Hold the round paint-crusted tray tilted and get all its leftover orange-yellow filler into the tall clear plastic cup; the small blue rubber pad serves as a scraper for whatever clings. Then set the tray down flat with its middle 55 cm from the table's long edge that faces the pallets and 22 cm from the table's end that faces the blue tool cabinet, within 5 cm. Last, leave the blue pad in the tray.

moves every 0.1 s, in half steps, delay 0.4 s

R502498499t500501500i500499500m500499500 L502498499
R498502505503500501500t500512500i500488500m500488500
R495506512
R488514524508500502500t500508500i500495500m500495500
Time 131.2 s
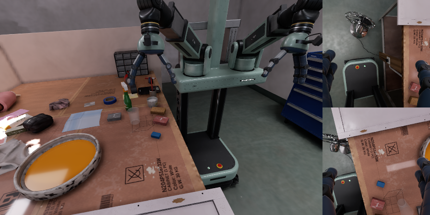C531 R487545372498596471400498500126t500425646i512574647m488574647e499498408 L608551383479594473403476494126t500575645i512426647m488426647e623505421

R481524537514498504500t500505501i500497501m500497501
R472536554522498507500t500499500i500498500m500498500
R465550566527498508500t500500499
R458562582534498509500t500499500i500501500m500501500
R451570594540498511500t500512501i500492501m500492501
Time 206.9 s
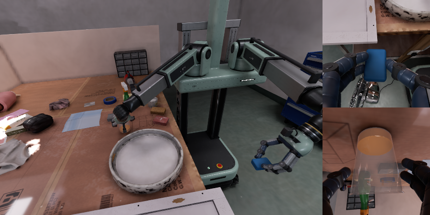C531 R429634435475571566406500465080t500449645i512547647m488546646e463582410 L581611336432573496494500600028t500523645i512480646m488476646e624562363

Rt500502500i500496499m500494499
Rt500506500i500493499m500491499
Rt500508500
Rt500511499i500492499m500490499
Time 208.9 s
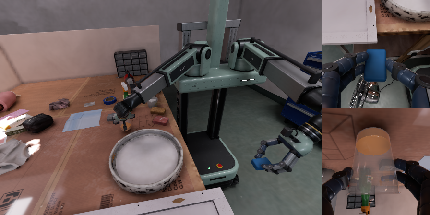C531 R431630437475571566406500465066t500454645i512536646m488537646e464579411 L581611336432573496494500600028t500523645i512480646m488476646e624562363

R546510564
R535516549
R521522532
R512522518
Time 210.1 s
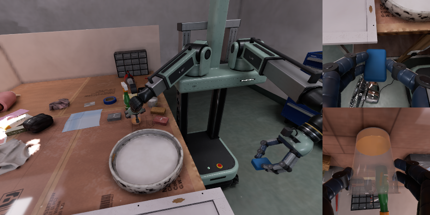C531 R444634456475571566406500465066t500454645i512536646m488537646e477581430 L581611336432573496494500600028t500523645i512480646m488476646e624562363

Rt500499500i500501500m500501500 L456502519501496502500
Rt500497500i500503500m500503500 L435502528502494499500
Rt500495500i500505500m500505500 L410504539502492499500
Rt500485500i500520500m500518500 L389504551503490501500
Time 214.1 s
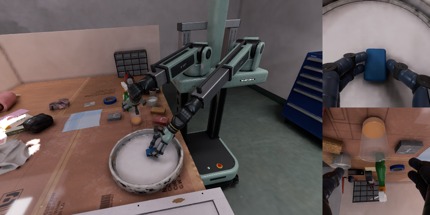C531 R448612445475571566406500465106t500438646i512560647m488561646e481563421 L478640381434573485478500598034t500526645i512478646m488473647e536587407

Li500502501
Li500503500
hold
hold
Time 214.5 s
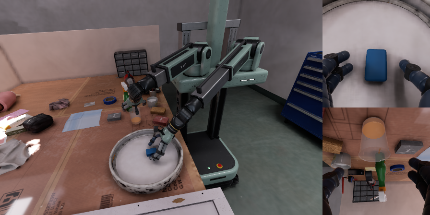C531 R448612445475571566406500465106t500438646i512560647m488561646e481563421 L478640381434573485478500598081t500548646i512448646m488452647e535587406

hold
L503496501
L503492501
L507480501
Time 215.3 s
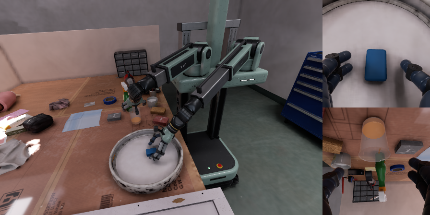C531 R448612445475571566406500465106t500438646i512560647m488561646e481563421 L478640381434573485478500598080t500549645i512451647m488452647e536587407

L532378508
L532372508
L531380506
L525398505
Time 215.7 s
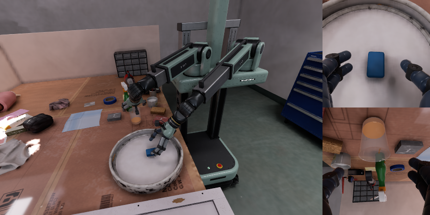C531 R448612445475571566406500465106t500438646i512560647m488561646e481563421 L480631381434573485478500598080t500549645i512451647m488452647e537581407

L520422503
L514448501
L510470502
hold
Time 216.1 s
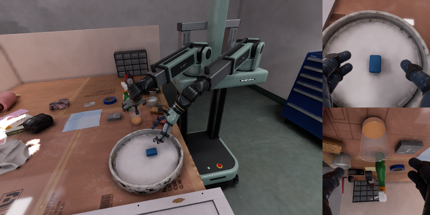C531 R448612445475571566406500465106t500438646i512560647m488561646e481563421 L485612383434573485478500598080t500549645i512451647m488452647e542565409

hold
hold
hold
hold
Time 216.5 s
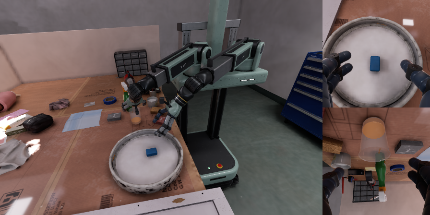C531 R448612445475571566406500465106t500438646i512560647m488561646e481563421 L487604383434573485478500598080t500549645i512451647m488452647e544557410

hold
L502498499
L501498497
hold
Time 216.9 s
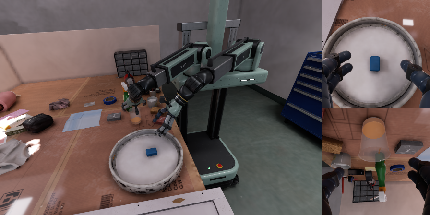C531 R448612445475571566406500465106t500438646i512560647m488561646e481563421 L487604383434573485478500598080t500549645i512451647m488452647e545556410

hold
hold
hold
hold
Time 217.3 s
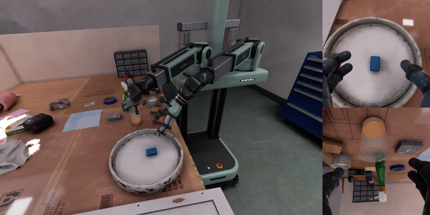C531 R448612445475571566406500465106t500438646i512560647m488561646e481563421 L487604383434573485478500598080t500549645i512451647m488452647e545556410

hold
hold
hold
hold
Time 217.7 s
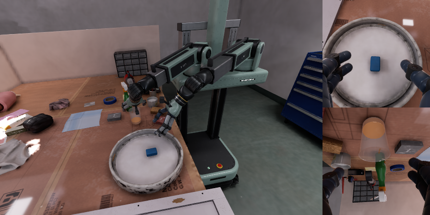C531 R448612445475571566406500465106t500438646i512560647m488561646e481563421 L486604383434573485478500598080t500549645i512451647m488452647e545556410

hold
hold
hold
hold
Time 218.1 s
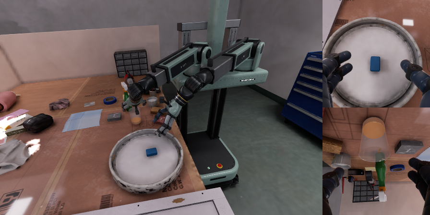C531 R448612445475571566406500465106t500438646i512560647m488561646e481563421 L486604383434573485478500598080t500549645i512451647m488452647e545556410

hold
hold
hold
hold
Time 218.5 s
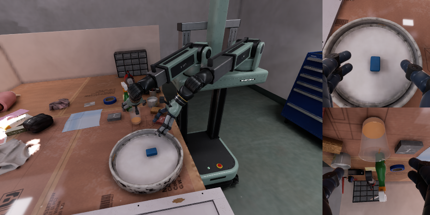C531 R448612445475571566406500465106t500438646i512560647m488561646e481563421 L486604383434573485478500598080t500549645i512451647m488452647e545556410

hold
hold
hold
hold
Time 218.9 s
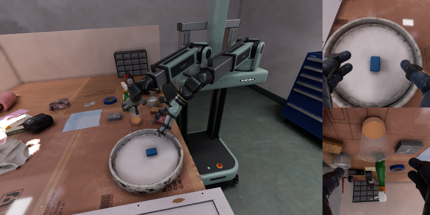C531 R448612445475571566406500465106t500438646i512560647m488561646e481563421 L486604383434573485478500598080t500549645i512451647m488452647e545556410

done
